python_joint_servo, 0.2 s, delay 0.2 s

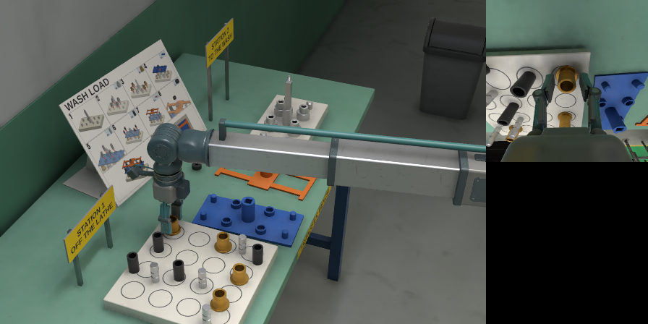R joints -6 90 242 242 0 -89 11, 990 92 29, 0 0 -100, -9 -100 0, 44. Torso joints 653. Base. Camera 464 1264 1138, 23 -77 -59, -96 -28 0
arm.servo_j([-0.098, 1.564, 0.242, 0.242, -0.001, -1.560, 0.185])
arm.gripper.move(0.044)
torso.move(0.653)
base.move(0.000, 0.000, 0.000)

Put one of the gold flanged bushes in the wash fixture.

arm.gripper.move(0.002)
